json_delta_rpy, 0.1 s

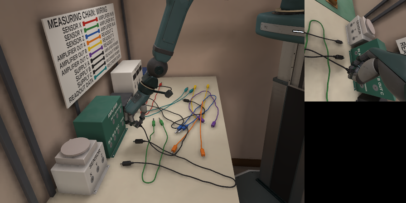R 649 -132 97, -7 -25 -96, 98 14 -11, 8, tips 15 32 124, 25 54 125, 6 57 124. Base. Camera 843 630 567, -30 -85 -44, -93 37 -9

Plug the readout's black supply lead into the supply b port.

{"arm": {"position": {"x": -17.0, "y": -14.2, "z": 9.6}, "rotation": {"roll": -2.7, "pitch": 3.2, "yaw": 3.8}, "grip": 0.00, "thumb": {"thumb_x": 1.0, "thumb_y": 1.2, "thumb_z": -1.0}, "index": {"index_x": 0.1, "index_y": -0.7, "index_z": -0.9}, "middle": {"middle_x": -0.8, "middle_y": 0.0, "middle_z": -1.0}}}
